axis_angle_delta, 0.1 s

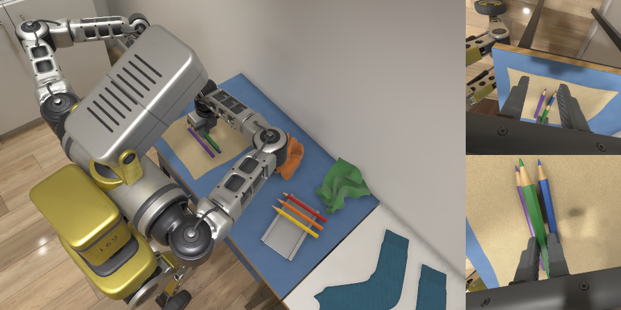R 401 84 856, 0 0 -100, 99 -14 0, 13. L 393 313 923, -5 -34 -94, 99 -14 0, 39. Base. Camera -84 -361 1789, 45 28 -85, 67 -73 11

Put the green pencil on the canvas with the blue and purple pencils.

right position: 0.1 0.3 -1.5; rotation: 0.84 -0.18 -0.52 0.5; gripper: 0.9
left position: 0.0 0.0 0.0
base: 0.0 0.0 0.0
